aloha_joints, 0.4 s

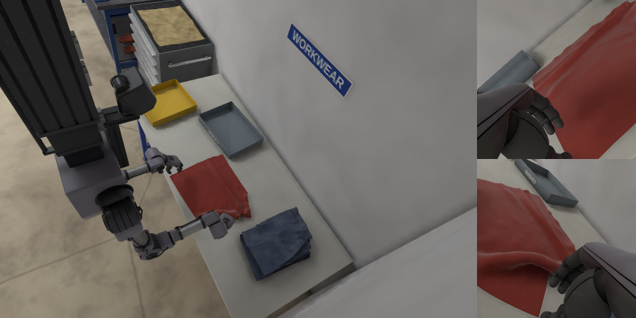R joints 4 3 92 26 -66 -39, 482 -222 890, 0 2 -100, 82 58 1, 33, tips 15 23 125, 23 71 126, 5 71 125, -13 71 121, -33 72 109. L joints -16 -11 103 -6 -50 -8, 386 207 871, 0 0 -100, -100 6 0, 33, tips 15 -23 124, 23 -70 125, 5 -71 125, -13 -71 122, -33 -71 109. Torso joints 626. Base. Camera 53 -693 2415, 39 44 -81, 86 -48 16
[-0.275, -0.191, 1.803, -0.100, -0.880, -0.133, 0.34, 0.015, -0.023, 0.124, 0.023, -0.070, 0.125, 0.005, -0.071, 0.125, -0.013, -0.071, 0.122, -0.033, -0.071, 0.109, 0.061, 0.049, 1.612, 0.454, -1.148, -0.680, 0.35, 0.015, 0.023, 0.125, 0.023, 0.071, 0.126, 0.005, 0.071, 0.125, -0.013, 0.071, 0.121, -0.033, 0.072, 0.109, 0.626, 0.000, 0.000, 0.000]

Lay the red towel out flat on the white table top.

[-0.273, -0.191, 1.701, -0.119, -0.783, -0.113, 0.34, 0.015, -0.023, 0.124, 0.022, -0.071, 0.125, 0.005, -0.071, 0.125, -0.013, -0.071, 0.122, -0.034, -0.072, 0.109, 0.113, -0.010, 1.402, 0.411, -1.005, -0.748, 0.35, 0.015, 0.022, 0.125, 0.023, 0.070, 0.125, 0.005, 0.071, 0.125, -0.013, 0.071, 0.122, -0.033, 0.072, 0.109, 0.626, 0.000, 0.000, 0.000]
